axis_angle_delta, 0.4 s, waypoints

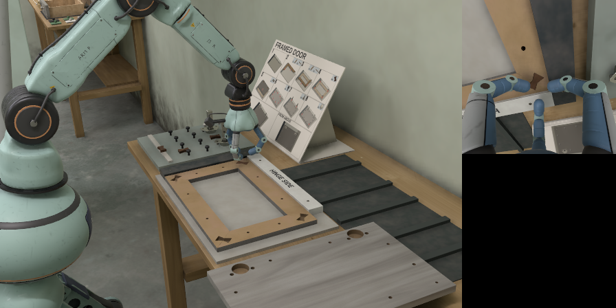R 515 17 23, 2 1 -100, 71 71 2, 31, tips 0 -24 133, 20 12 133, -21 12 132. Base. Camera -71 -1340 699, 34 84 -41, 92 -40 -5

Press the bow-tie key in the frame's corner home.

position: 0.1 -0.1 0.2; rotation: -0.79 0.54 -0.30 1.1; gripper: 3.2; thumb: 0.0 0.0 0.0; index: 0.0 0.0 0.0; middle: 0.0 0.0 0.0
base: 0.0 0.0 0.0
